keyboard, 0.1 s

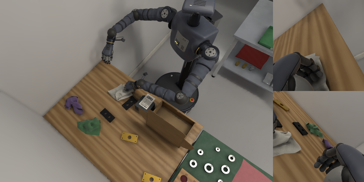R -276 1222 887, -8 96 -25, -31 -26 -91, 31, tips 15 24 125, 21 70 125, 4 70 125, -12 70 121, -27 72 109. L -105 1362 701, 0 100 1, 88 0 -48, 30, tips 15 -24 124, 21 -70 125, 4 -70 125, -12 -70 122, -28 -72 109. Base. Camera 1386, -4 89 44, 100 5 0

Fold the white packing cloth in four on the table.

R> x1 L> f1
